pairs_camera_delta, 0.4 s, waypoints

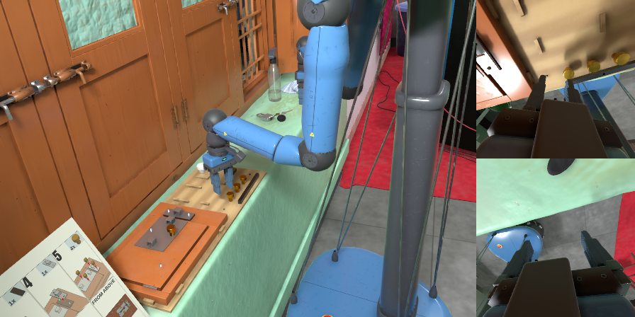R 293 -261 1833, 9 88 47, 47 -45 76, 94. L -47 89 1359, 9 88 46, 79 -35 51, 38. Base. Camera 791, -9 -88 -47

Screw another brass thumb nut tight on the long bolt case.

R: position x=+0 y=+0 z=+0 | L: position x=+20 y=+2 z=+26 rotation rx=-0.3 ry=-10.1 rz=-5.5 | base forward=+0 left=+0 turn_left=+0.0
